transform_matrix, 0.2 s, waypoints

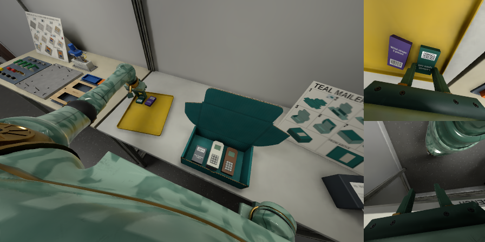R 184 -213 852, 9 -14 -99, 2 99 -14, 50. L 539 500 887, 25 4 -97, -17 99 0, 41. Base. Head 24 55. Camera 107 29 1444, 52 23 -82, 40 -91 0
right matrix: -0.996 0.018 0.089 0.184 0.006 0.990 -0.137 -0.213 -0.090 -0.136 -0.987 0.852; gripper: 0.050
left matrix: -0.954 -0.167 0.250 0.539 -0.162 0.986 0.038 0.500 -0.253 -0.004 -0.967 0.887; gripper: 0.041
base: 0.000 0.000 0.000
head: 0.416 0.961

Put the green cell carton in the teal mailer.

left matrix: -0.953 -0.167 0.251 0.538 -0.162 0.986 0.039 0.499 -0.254 -0.004 -0.967 0.887; gripper: 0.031
head: 0.414 0.961
